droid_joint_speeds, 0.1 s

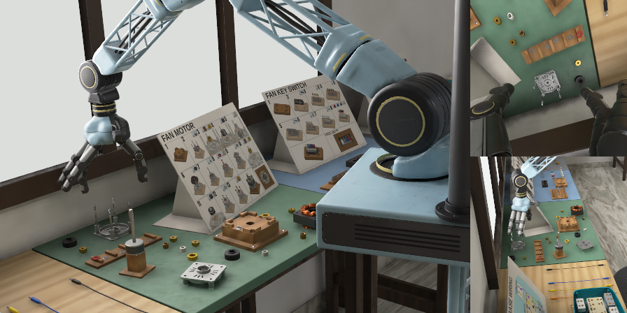R joints 10 52 0 75 0 53 -60, 860 -145 970, 0 0 -100, 66 76 0, 130, tips 0 -80 177, 30 124 157, 0 74 180, -30 124 157. Torso joints 579. Base. Camera -184 1257 1524, 42 -86 -29, -90 -42 -6

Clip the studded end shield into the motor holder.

[-0.01, 0.16, -0.13, -0.22, 0.13, 0.05, 0.48, 0.14, 0.000, 0.022, 0.005, 0.000, 0.000, 0.000, 0.000, -0.018, -0.003, 0.000, 0.000, 0.000, 0.001, 0.000, 0.000, 0.00]
